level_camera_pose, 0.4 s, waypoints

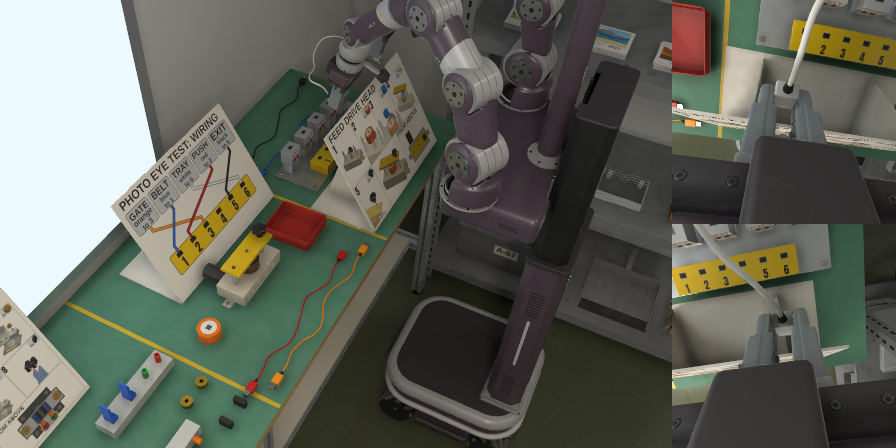R 126 1163 1724, -23 96 13, 46 -1 89, 17. L 16 1164 1504, -22 97 12, 46 0 89, 17. Base. Camera 1456, 1 73 68, 100 -1 0
R532791681477596513546499589017 L504791626478597512546500589017 B500500500

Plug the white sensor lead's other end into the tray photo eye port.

R531792684477597512546499589000 L504791629478597511546501589000 B501499500
